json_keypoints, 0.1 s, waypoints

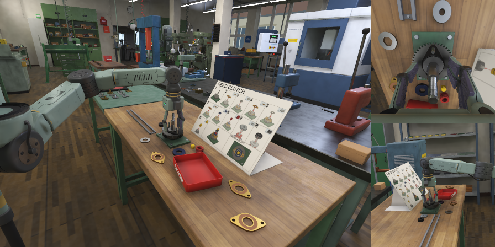R 771 174 929, 0 0 -100, 100 6 0, 68. Base. Camera 406 -575 1304, 46 80 -39, 87 -49 4
{"arm": {"points": [770.5, 174.0, 1049.3, 726.6, 171.0, 929.3, 814.5, 176.6, 929.3]}, "base": [0.0, 0.0, 0.000]}

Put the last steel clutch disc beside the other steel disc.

{"arm": {"points": [771.2, 174.5, 1048.5, 740.7, 171.8, 928.4, 802.5, 176.0, 928.6]}, "base": [-0.2, 0.2, 0.000]}
